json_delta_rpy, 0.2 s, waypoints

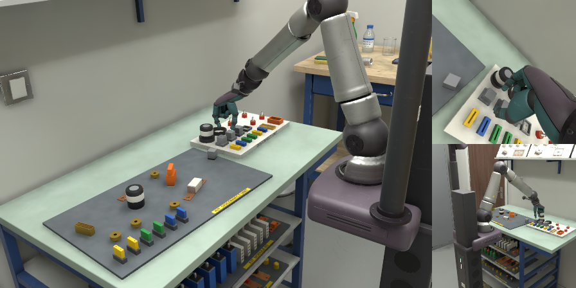R 570 -86 89, 0 0 -100, 99 13 0, 22, tips 15 21 124, 15 73 125, 6 43 74, -10 40 65, -22 40 59. Base. Camera -256 1037 654, 56 -72 -41, -80 -60 -4

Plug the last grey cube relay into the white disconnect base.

{"arm": {"position": {"x": -5.9, "y": 58.0, "z": 0.0}, "rotation": {"roll": 0.5, "pitch": 0.0, "yaw": 4.5}, "thumb": {"thumb_x": 0.1, "thumb_y": -0.4, "thumb_z": -0.1}, "index": {"index_x": -0.1, "index_y": -0.1, "index_z": 0.0}, "middle": {"middle_x": 0.0, "middle_y": 0.1, "middle_z": 0.2}, "ring": {"ring_x": 0.0, "ring_y": 0.1, "ring_z": 0.2}, "little": {"little_x": 1.0, "little_y": -1.0, "little_z": 1.0}}, "base": {"forward": 0.5, "left": 0.0, "turn_left": 0.0}}
